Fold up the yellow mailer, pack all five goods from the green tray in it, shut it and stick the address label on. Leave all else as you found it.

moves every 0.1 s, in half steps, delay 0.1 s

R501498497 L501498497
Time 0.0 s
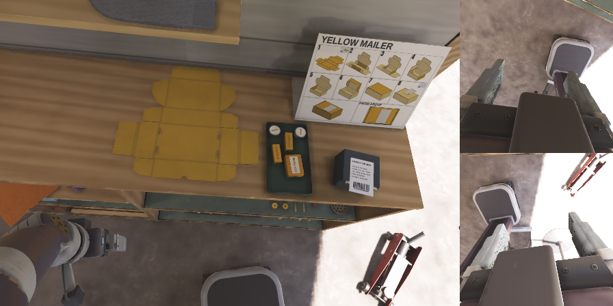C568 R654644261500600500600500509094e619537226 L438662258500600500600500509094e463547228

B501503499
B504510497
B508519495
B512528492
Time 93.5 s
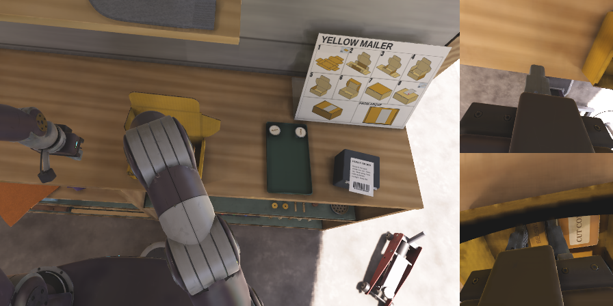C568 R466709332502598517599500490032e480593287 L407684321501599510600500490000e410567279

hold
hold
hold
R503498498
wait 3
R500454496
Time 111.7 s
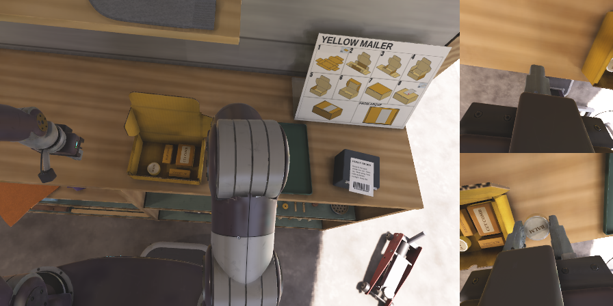C568 R507686326503598517599499489039e507572277 L407684321501599510600500490000e410567278

R390498508
R391496510
R390498511
R391498512
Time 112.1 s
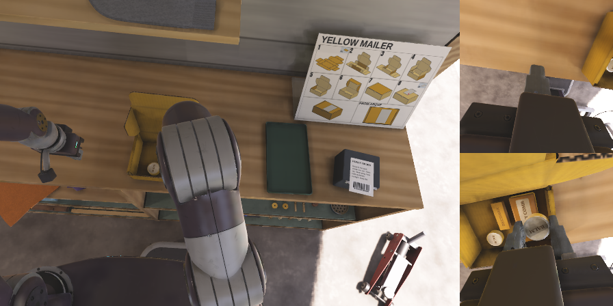C568 R483686329503599517599499489039e493575277 L407684321501599510600500490000e410567278

R393502513
R404512511
R417528510
R452552506
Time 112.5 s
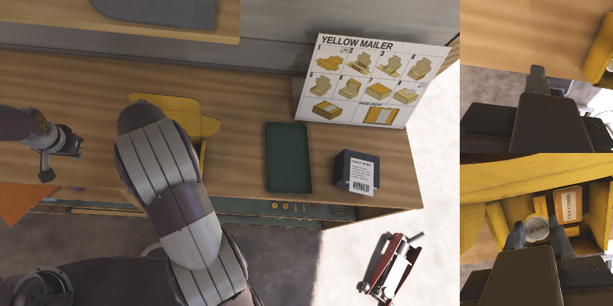C568 R461688332503599517599499489039e481581279 L407684321501599510600500490000e410567278

R484570500
R498568497
R500556496
R501544497
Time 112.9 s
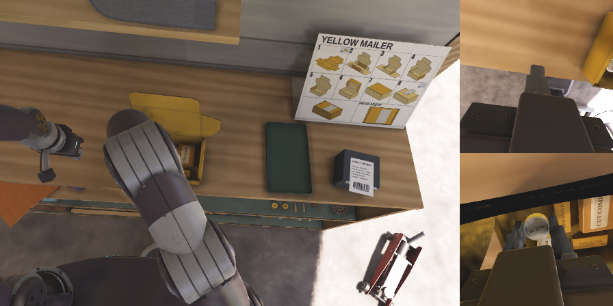C568 R454701333502599517599500489039e475591284 L407684321501599510600500490000e410567278

R501532497502500499514
R501518497500500500507
hold
hold
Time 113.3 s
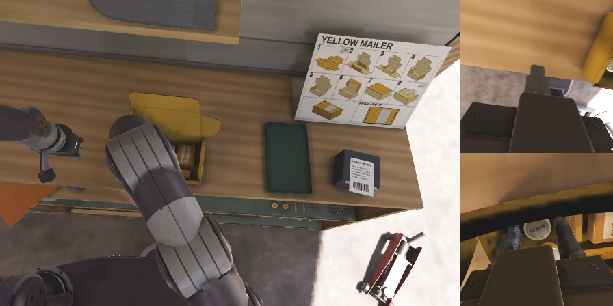C568 R454709333502599517599499489045e473597286 L407684321501599510600500490000e410567278

hold
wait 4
R503498498
hold
hold
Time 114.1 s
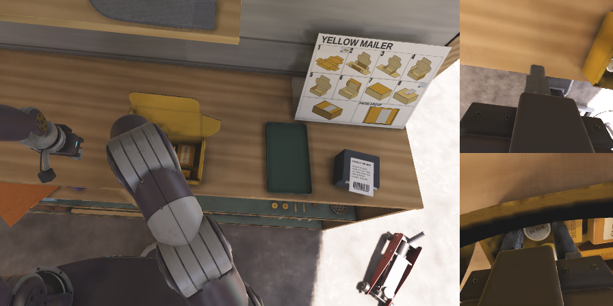C568 R454709333502599517599500489046e474597286 L407684321501599510600500490000e410567278

hold
R506452494
R508406490
R514396480501502502500
R522410470502502503500 L507498496500500500514
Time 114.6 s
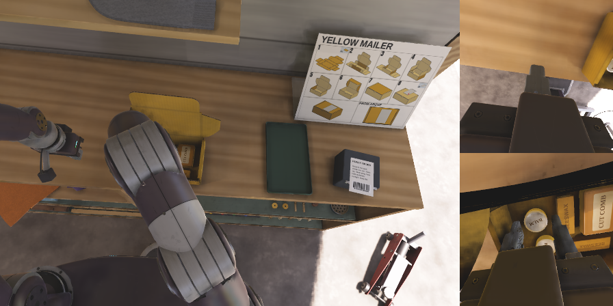C568 R455699332502598517599500489046e476589283 L407684321501599510600500490000e410567278

R542440454501506506500 L536502497497500499510
R565470437501510509500 L565508496494502501506
R580484431503512512500 L580510494494502501500
R583488436507512512494 L583510494493500500518
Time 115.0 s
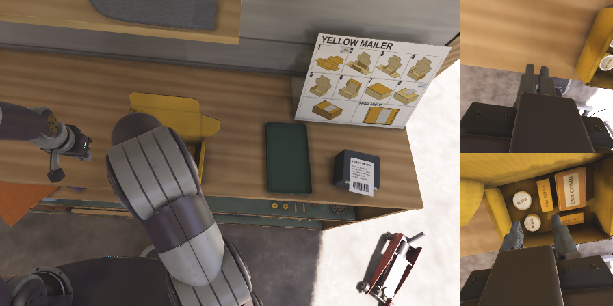C568 R463685322498598519599505485046e484574273 L414685320501600508599500490012e414568279

R577486458514516512500 L571508494493500500500
R567482480523520514500e552482455 L560506494495500499500e521506508
R563480492525518515496 L555508497496500498504
R572482499530510519500 L553522498496500500500
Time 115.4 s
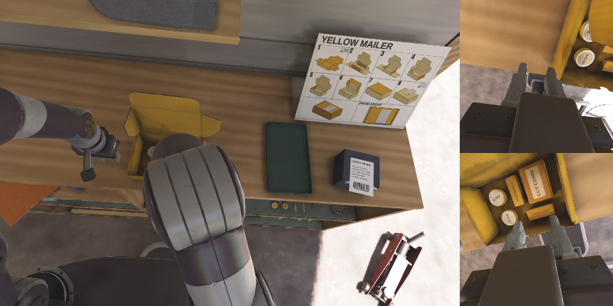C568 R479682313491594532595518475040e495567263 L430687319500600503599500490030e423570281

R582482504536498520500 L548538499496500500496
R574484514532480518500 L532552502
R559488520530464515500 L512556504
R550490521529458513500 L500536504
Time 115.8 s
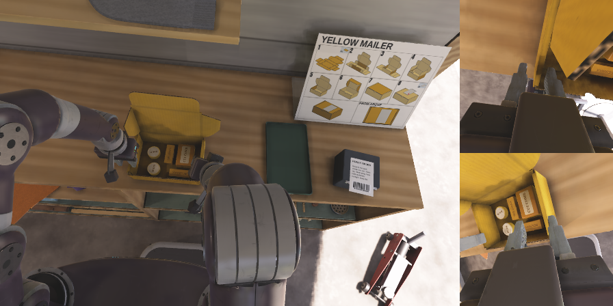C568 R495679314476582552592537485036e509568257 L439695319499600500599501490030e430577287

R547488520529456513503 L498512501502500499470
R545490520527454509500
R540494523525452503505
R531496528521450496500 L498498497500500500500
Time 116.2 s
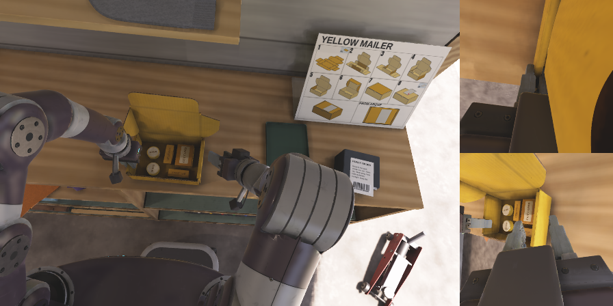C568 R507677319448565555585544529044e529575267 L440700320500600500599500490009e431580290

R524498532521450492506
R518500534519452489500
R514500534518452487506
R513500537519452486500
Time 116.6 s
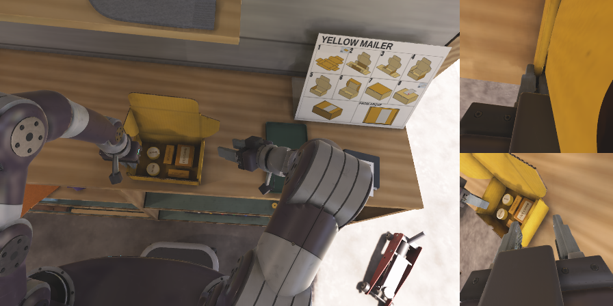C568 R512677326434562543572534561050e535580272 L439700320500600500599500490009e431580290

R511498538519454486506
R510498536518452484500
R510498536518452484506
R510500540519452486500
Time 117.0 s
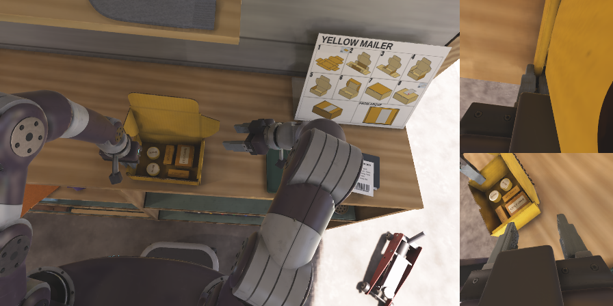C568 R515677334428565525546517587062e537586279 L439700320500600500599500490009e431580290

R508504549518454487500
R505510570514464489500
R492512584510478494500
R466510563505490497500
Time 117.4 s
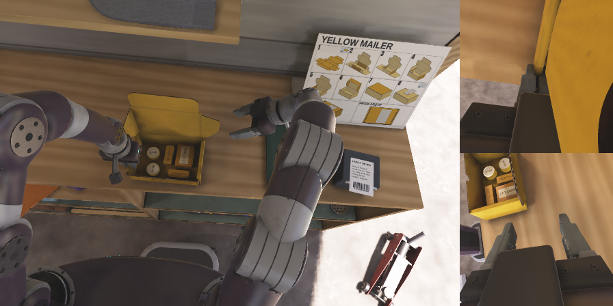C568 R518678348429570508512502599068e536602292 L439700320500600500599500490009e431580290

R444504527503500501505
R454492486
R473484456502502499497
R482482443
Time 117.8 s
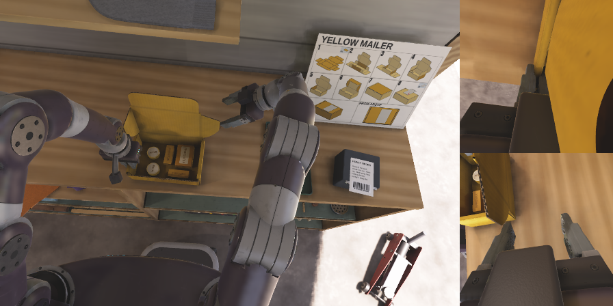C568 R509679352430571507510500599070e531598292 L439700320500600500599500490009e431580289

R481484441
R472484449
R460482461
R452484475
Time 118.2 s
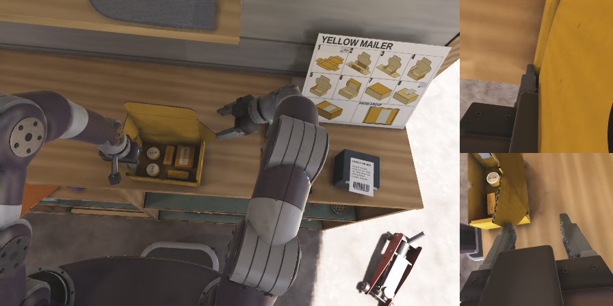C568 R505676342430571508511499599069e529590287 L439700319501600500599499489009e431580289

R446488488498500501479
R446494495 L500498500
R453500503499500503460
R472500503499500503460
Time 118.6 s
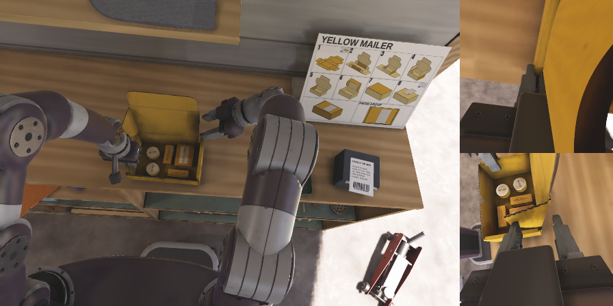C568 R494674339430571508511500599048e523586285 L439700320500600500600500490009e431580290

R489500497500500500478
R495500496
hold
hold
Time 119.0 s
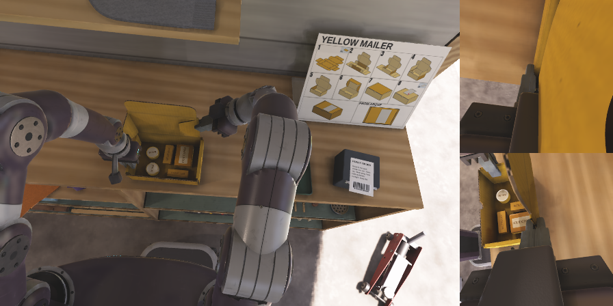C568 R491674340430571508510499599003e521586286 L439700320500600500599500490009e431580290

R501500497 L497488499500500500519
R505500497 L493474500
R506498499 L491444496503500493500
L484420496505500485488
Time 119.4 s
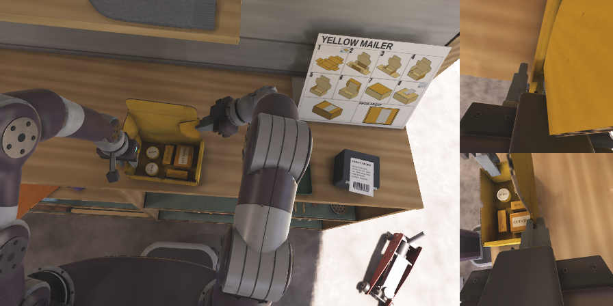C568 R492675340430571507510500599003e522586286 L438696320500600500599500490028e430578288

L463422504506500471500
L445436521512500458477
L460450550515500451500
L488458568516500453500
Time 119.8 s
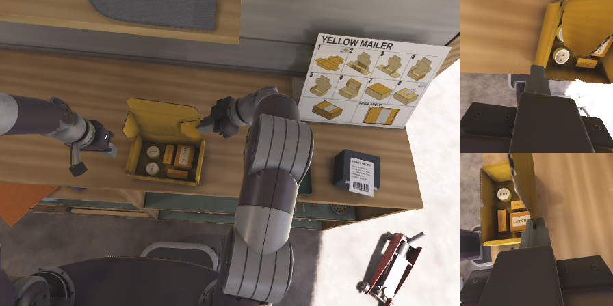C568 R492674340430571507510500599003e522586286 L430680323525597507596476489000e417568279

L518466569513500459500
R501498497503500501500 L540474558511500468500
R500498488514500501500 L551484530506498482500
R499498479527500498500 L550492502503498493500
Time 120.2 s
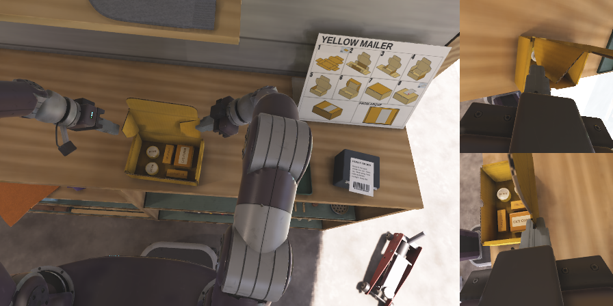C568 R492675340430571508510498599003e522586286 L435674337550585514586452486000e410572283

R499500475529500499500 L530504477
R499502475529500499500 L508516463
R498506478531500497500 L498520466
R498506478531500497500 L499516475
